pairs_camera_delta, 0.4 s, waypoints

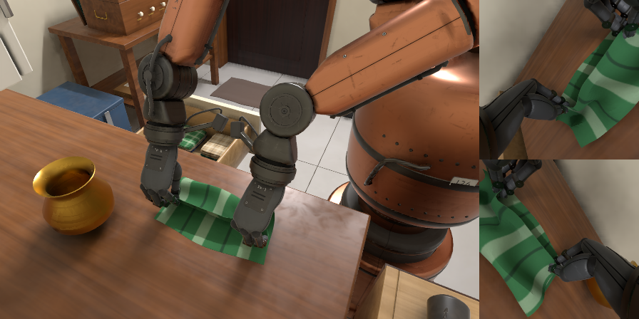R -120 73 562, 6 63 77, -31 75 -58, 0, tips 14 35 104, 18 41 105, 2 41 107, -11 38 102. L 20 120 508, 10 63 77, 51 -70 50, 0, tips 11 -37 104, 18 -41 105, 4 -40 106, -11 -39 102. Camera 1319, -1 -74 -67

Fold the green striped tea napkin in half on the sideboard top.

R: position x=-7 y=+10 z=-4 rotation rx=-3.9 ry=-0.7 rz=+0.9 grip=+1 thumb thumb_x=+5 thumb_y=+36 thumb_z=-23 index index_x=-3 index_y=-23 index_z=-14 middle middle_x=+3 middle_y=-15 middle_z=-9 ring ring_x=+0 ring_y=+1 ring_z=+0 | L: position x=-5 y=+11 z=-4 rotation rx=-3.6 ry=-1.4 rz=+1.5 thumb thumb_x=+8 thumb_y=-37 thumb_z=-25 index index_x=-5 index_y=+25 index_z=-15 middle middle_x=+1 middle_y=+13 middle_z=-8 ring ring_x=+0 ring_y=-1 ring_z=+0
